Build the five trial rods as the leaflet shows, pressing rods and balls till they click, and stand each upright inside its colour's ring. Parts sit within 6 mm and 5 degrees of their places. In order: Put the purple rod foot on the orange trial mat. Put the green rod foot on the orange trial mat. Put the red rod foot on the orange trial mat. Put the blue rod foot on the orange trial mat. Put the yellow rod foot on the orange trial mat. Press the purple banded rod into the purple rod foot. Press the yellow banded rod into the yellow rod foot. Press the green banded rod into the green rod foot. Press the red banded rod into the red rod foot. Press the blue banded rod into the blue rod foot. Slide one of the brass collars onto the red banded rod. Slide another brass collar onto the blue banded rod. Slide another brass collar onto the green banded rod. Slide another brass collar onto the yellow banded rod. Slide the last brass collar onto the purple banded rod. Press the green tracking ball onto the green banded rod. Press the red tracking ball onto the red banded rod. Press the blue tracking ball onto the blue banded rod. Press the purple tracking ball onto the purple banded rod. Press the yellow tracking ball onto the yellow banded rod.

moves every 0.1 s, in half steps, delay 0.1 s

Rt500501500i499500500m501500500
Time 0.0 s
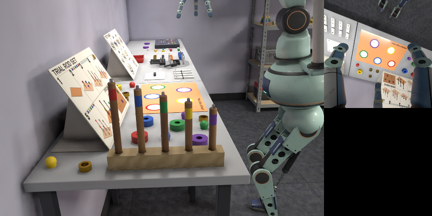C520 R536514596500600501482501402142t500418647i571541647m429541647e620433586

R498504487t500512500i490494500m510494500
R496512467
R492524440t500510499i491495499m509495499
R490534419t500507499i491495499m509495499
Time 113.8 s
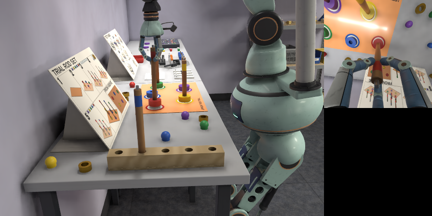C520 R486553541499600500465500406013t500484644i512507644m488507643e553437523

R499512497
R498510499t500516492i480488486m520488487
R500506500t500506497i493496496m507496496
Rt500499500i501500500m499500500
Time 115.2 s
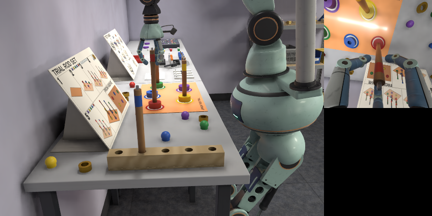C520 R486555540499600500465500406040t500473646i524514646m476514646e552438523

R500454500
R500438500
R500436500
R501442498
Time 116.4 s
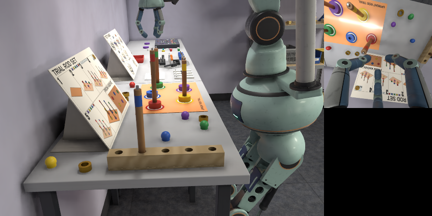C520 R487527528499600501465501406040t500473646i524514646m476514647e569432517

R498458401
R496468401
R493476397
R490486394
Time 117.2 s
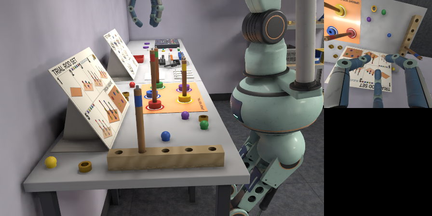C520 R486513481499600501466500406040t500473646i524514646m476514647e565433512

R484514394
R485516395
R485520395
R485526396
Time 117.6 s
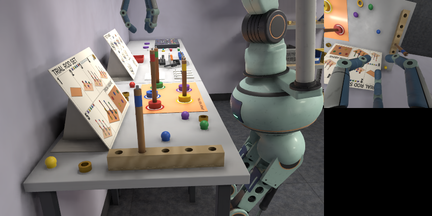C520 R483515461499600501465501406040t500473646i524514646m476514647e555437503

R486532399
R488542404
R490552411
R492568429
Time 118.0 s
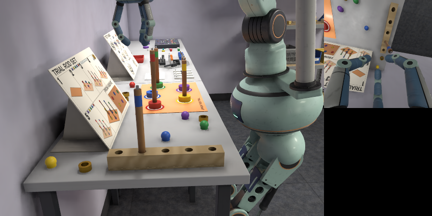C520 R480522437499600501465501406040t500473646i524514646m476514647e546444490

R494580451
R496572475
R499554491
R498528499
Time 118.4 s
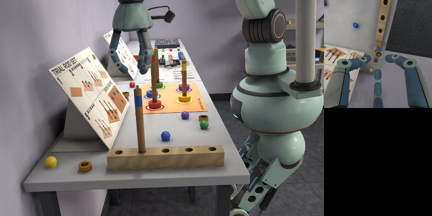C520 R478537425499600501466500406040t500473646i524514646m476514647e540451482

R499510502500500500500
hold
hold
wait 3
R500518500
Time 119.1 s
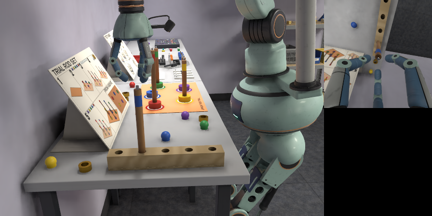C520 R478541425499600500466500406040t500473646i524514646m476514647e540452481

R500536500
R500552500
R500560500t500504500i497498500m504498500
R500560500
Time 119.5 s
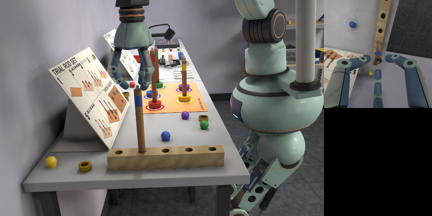C520 R478547425500600500466500406040t500473646i524514646m476514647e538454480

R500552500t500504500i496498500m504498500
R500540500i498499499m503498499
R500526500t500510496i488493495m513493494
R500514500t500503499i496498499m505498498
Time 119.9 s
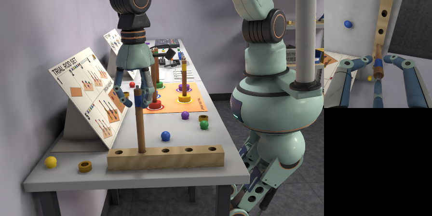C520 R478559425500600500466500406031t500477646i520512646m480511646e535457478

Rt500508497i490494496m510494496
Rt500495502i505503503m494503503
Rt500499501i500500501m499501501
Rt500510495i487492493m512493493
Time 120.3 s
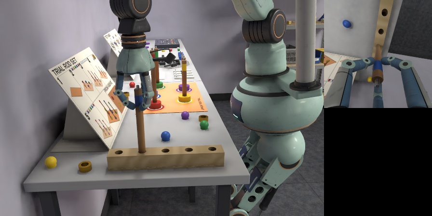C520 R478560425499600500466500406017t500483644i514508644m487507644e535458477

Rt500522489i474485482m526485483
Rt500523487i473484479m527484480
Ri474485480m525485481
hold
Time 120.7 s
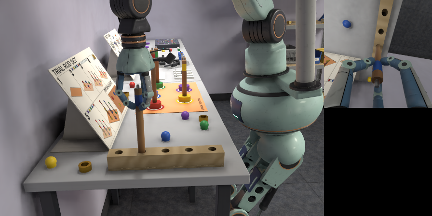C520 R478561425499600500466500406013t500484644i513507644m488507643e535458477

hold
R500478500
R500454500
R500442500
R501442503
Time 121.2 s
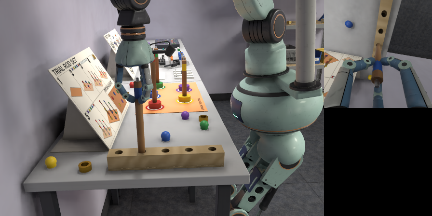C520 R478556425499600500466500406013t500484644i513508644m488507643e536456478

R499456521
R496470545
R494478574
R490474597
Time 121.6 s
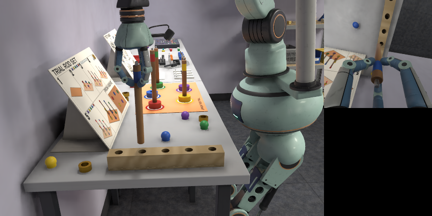C520 R478546432499600500466500406013t500484644i512508644m488507643e539452483

R489472607
R486472608
R485472605
R485472605
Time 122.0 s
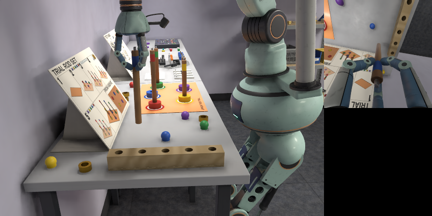C520 R475540455499600500466499406013t500484644i512508644m488507643e543444495

R486472608
R485472605
R485472605
R487474606
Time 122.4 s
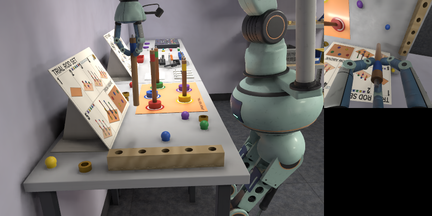C520 R472534478500600500466500406013t500484644i512508644m488507643e548440505

R488476608
R491478607
R492482610
R496486609
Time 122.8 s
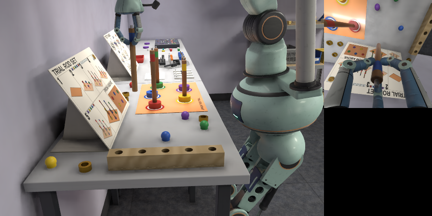C520 R470529501500600500466500406013t500484644i512508644m488507643e551438512

R501490609i475484480m525486481
R505494608
R509500608
R513506609502500501500
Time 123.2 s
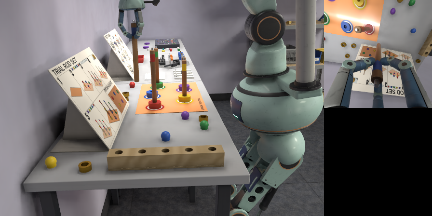C520 R470527525500600500466500406013t500484644i513507644m489507643e553437518

R516512608
R520516608
R521522606
R524528604
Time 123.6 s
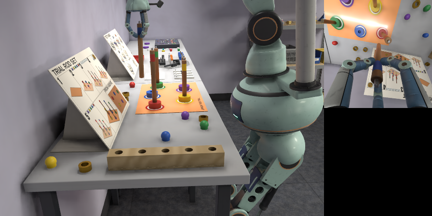C520 R474530549500600500466500406013t500484644i513507644m489507643e553438523

R525536601
R527544595
R524554585
R519562569
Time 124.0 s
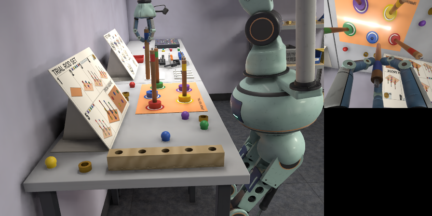C520 R480538570500600500466500406013t500484644i513507644m489507643e550440531

R511560540
R505552515
R502530501
hold
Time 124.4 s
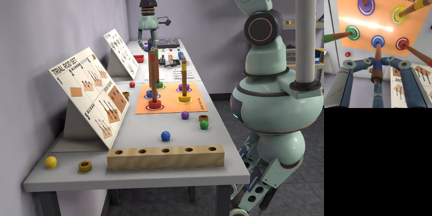C520 R482550578500600500466500406013t500484644i513507644m489507643e545443537

hold
hold
hold
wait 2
R501514504
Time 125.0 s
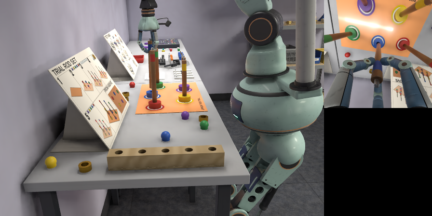C520 R482551578500600501466501406013t500484644i513507644m489507643e545443537

R502526507
R501526504
R499520502499500502500
R500518500
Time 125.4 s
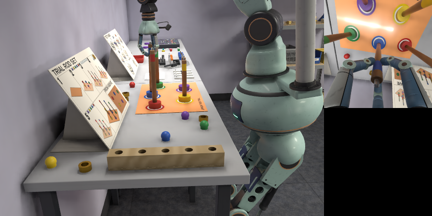C520 R482555579500600501466500406013t500484644i513507644m489507643e543445538

R502516501
R500516500
hold
hold
hold
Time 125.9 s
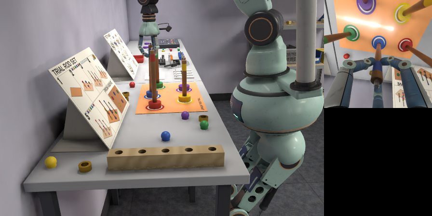C520 R482556579499600501466500406013t500484644i513507643m489507643e543445539

R500502500
R500488500
R498476499
R501472498
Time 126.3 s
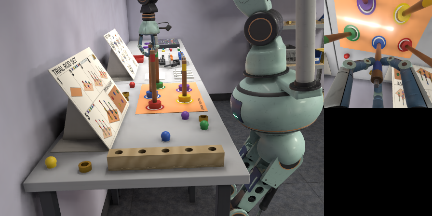C520 R482554579499600500466500406013t500484644i513507643m489507643e543445538

hold
R500500500
hold
hold
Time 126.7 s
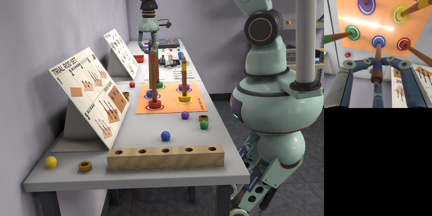C520 R482552579499600500466500406013t500484644i513507643m489507643e544444537

hold
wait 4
R498500495504500495500
R493500491507500492500
hold
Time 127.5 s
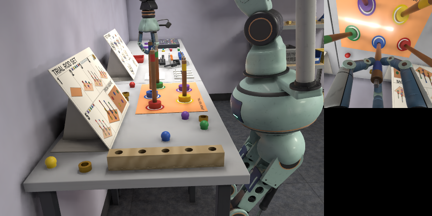C520 R482552579499600501466500406013t500484644i513507643m489507643e544444537

R499500497503500499500
hold
hold
hold
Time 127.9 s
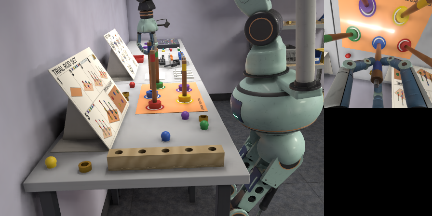C520 R482552578503600504466505406013t500484644i513507643m489507643e543444536

hold
hold
R497510501
R497520501
R498520499
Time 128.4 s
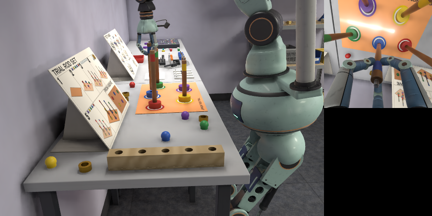C520 R481554578503600504466505406013t500484644i513507643m489507643e543445537

R500518500
R500516500
R500514500
hold
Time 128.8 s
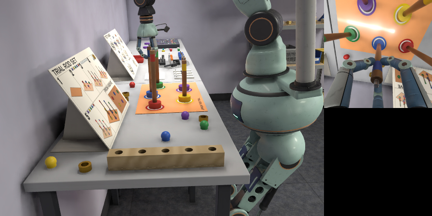C520 R481557578503600504466505406013t500484644i513507643m489507643e541446538

R500502500
hold
hold
R500508500
R500516500
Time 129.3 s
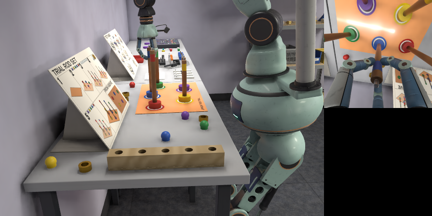C520 R481558578503600504466505406013t500484644i513507643m489507643e540446538

R500520500
R500518500
R500516500
R500514500
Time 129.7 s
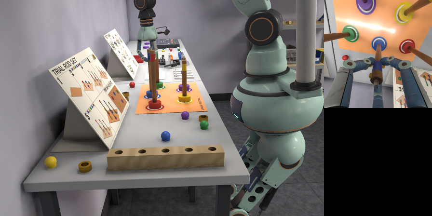C520 R481560578502600504466505406013t500484644i513507643m489507643e539447538

R500508500
R500500500
R500494500
R500488500
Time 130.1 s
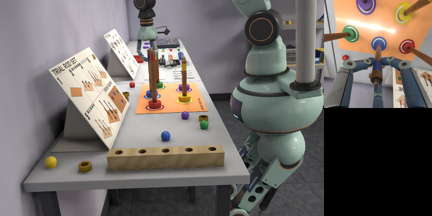C520 R481560578503600504466505406013t500484644i513507643m489507643e540447538

R500484500
R500484500
R500488500
hold
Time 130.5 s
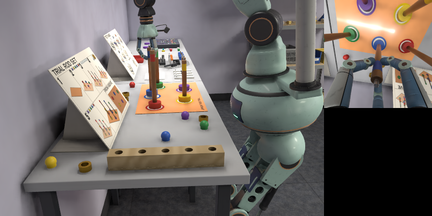C520 R481558578503600504466504406013t500484644i513507643m489507643e541446538

hold
hold
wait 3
R502504501
R502510501
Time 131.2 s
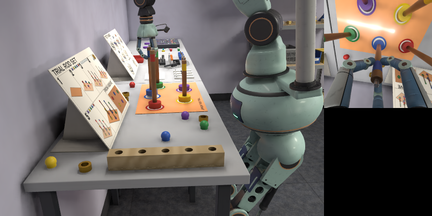C520 R481558578502600504466505406013t500484644i513507643m489507643e541446538

R502514501
R500512500t500516491i480488486m520488486
R500506500t500506497i493496496m507496496
Rt500499500i501500500m499500500
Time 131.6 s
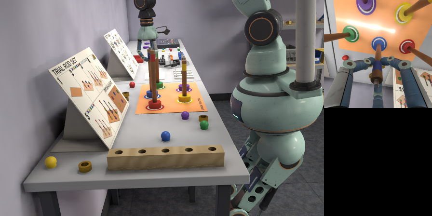C520 R481560578502600504466505406014t500484644i513507644m489507643e540447538

Rt500497500i502501500m497502500
R500504500t500495500i503502500m496502500
Rt500492501i506504501m492505502
Rt500494502i508505502m492504503
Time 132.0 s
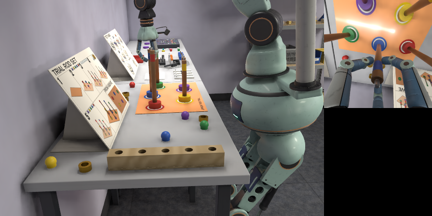C520 R481560578503600504466505406022t500479645i517509644m485509643e540447538

Rt500496501m494503502
Rt500498501i503502502m496502502
hold
hold
R500480500
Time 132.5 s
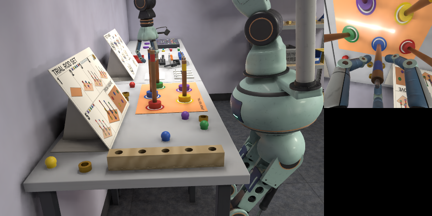C520 R481561578503600504466505406037t500473646i523514647m477513647e540447538

R500456500
R503440499
R501438498t500494500i505503500m495503500
R498440499t500493500i506503500m493504500
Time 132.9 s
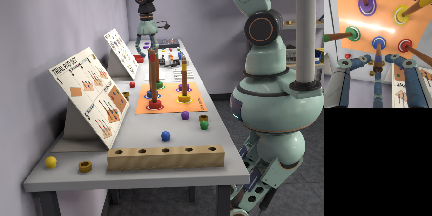C520 R481553578502600504466505406038t500473646i523514647m477513647e543444537

R491444497
R468448488
R445460476
R425484466
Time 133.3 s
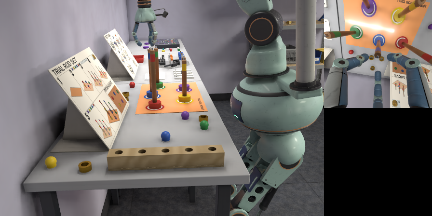C520 R478540576502600504466505406051t500467646i529516647m471517647e546442534

R414506460
R420536462
R431560466
R443580475497500503500
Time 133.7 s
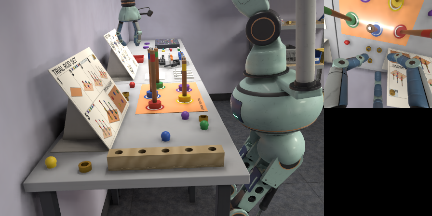C520 R462541569503600504466505406052t500466646i529517647m470517647e535449534

R455590483
R468596495499500504500
R480600503498500506500
R489602507
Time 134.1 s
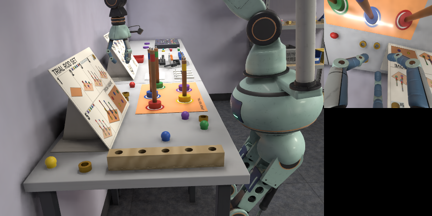C520 R451560565502600503466503406052t500466646i529517647m470517647e523459536

R494602511497500503500
R497600509
R500594506499500504500
R501576503
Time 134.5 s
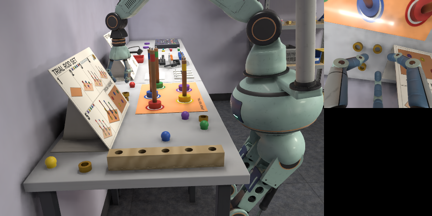C520 R449582566501600501466501406052t500466646i529517647m470517647e516470540

R499550502
R500526500
hold
hold
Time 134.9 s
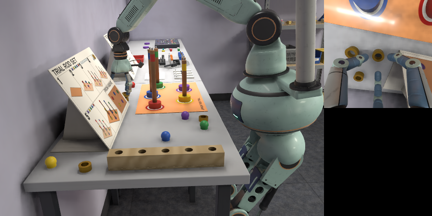C520 R449594567499600500466500406052t500466646i529517647m470517647e512476542

hold
hold
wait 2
R502516501
R504530501t500504500i497498500m504498500
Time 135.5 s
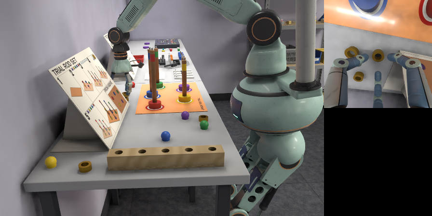C520 R449594567499600500466500406052t500466646i529517647m470517647e512476542

R504538501t500504499i494497498m505497498
R502536501t500503500i497499500m503498500
R500528500t500504499i494497498m506497498
R500522500t500499500i501500500m499500500
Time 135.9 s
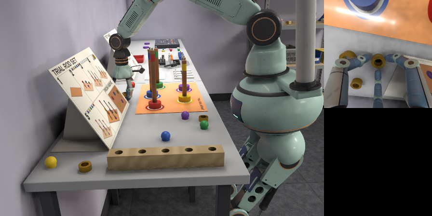C520 R450601567499600500466500406044t500470646i525515646m474515646e510480543

R500514500t500499501i502501501m499501501
Rt500504501i497498501m503498501
Rt500509501i492495501m508495501
Rt500503500i499499500m502499500
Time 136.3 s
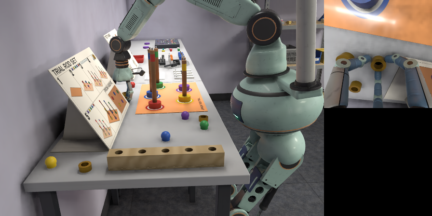C520 R450603567499600501466500406039t500472646i523514646m476514646e509481543

Rt500504498i494497497m506497497
Rt500507496i489494494m512494494
Rt500510496i485492493m515492493
hold
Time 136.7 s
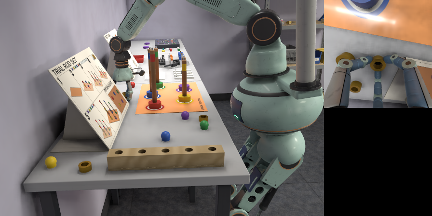C520 R450603567499600501466500406031t500477645i520511645m480512645e509481543

R501506498i487493494m513493494
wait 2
R501484498498502499500
R499458497
R498424495500502500500
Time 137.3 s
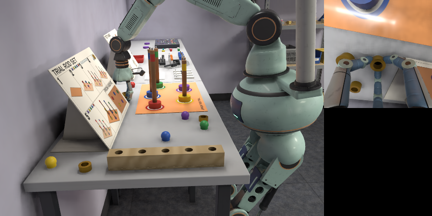C520 R450602567499600500466500406030t500477645i519511645m480511645e510481543

R499402491500504500500
R499392485
R498390482498504499500
R499388478498506499500
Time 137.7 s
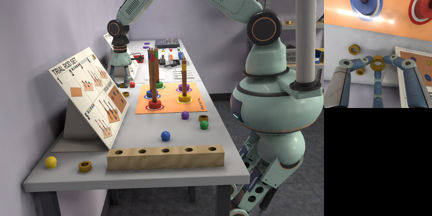C520 R449583565499600500464500407029t500477645i519511645m480511645e516469539

R502392477500506500500
R504392476501506498500
R510392474499508497500
R516392474498508499500
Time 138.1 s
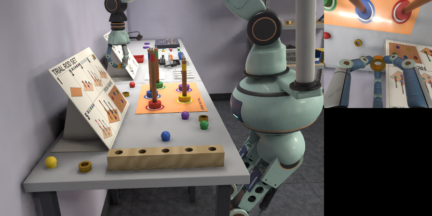C520 R450559560499600500459500409029t500477645i519511645m480511645e524458534

R524392475500506500500
R534398476501506498500
R544404473499506497500
R560416471498506499500
